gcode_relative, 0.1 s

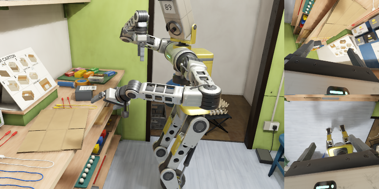R 278 30 375, 0 0 -100, 0 -100 0, 110. L 474 304 219, 59 -58 -55, 80 36 48, 110. Base. Camera 430 1300 675, -12 -92 -38, -99 12 1

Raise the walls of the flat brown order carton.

T2 G91 G1 X12.7 Y0.8 Z-11.5 A-8.7 B2.9 C6.9 S110.0
